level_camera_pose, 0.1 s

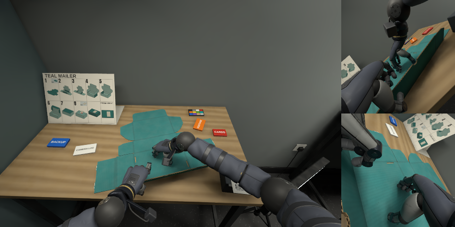R -36 644 427, 0 100 0, -81 0 59, 70, tips 14 8 125, 21 93 126, 4 94 125, -12 95 122, -27 93 108. L -95 597 304, 11 93 36, -26 38 -89, 23, tips 17 -20 106, 17 -73 107, 6 -44 74, -10 -40 66, -22 -39 60. Base. Camera 1522, 0 64 77, 100 0 0
R491661357500600500419500559070t500500500i500500500m500500500r500500500l500500500 L476649326511593536474538411023t500500500i500500500m500500500r500500500l500500500 B500500500

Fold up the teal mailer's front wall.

R492663356500600500419500559077t501493500l499503499 Lt500500501i499500500
